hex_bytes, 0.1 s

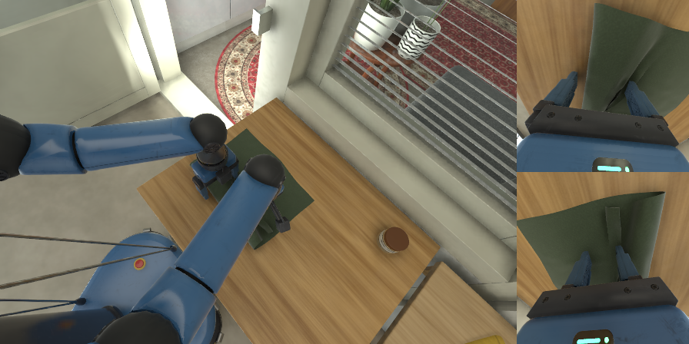R 68 657 219, 7 100 6, -76 9 -64, 46. L -44 654 279, 6 100 -4, 76 -2 65, 88. Base. Camera 679, 9 90 43, 100 -9 0

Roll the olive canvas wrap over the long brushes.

80080080080080080083C80280081F800800800110800800800
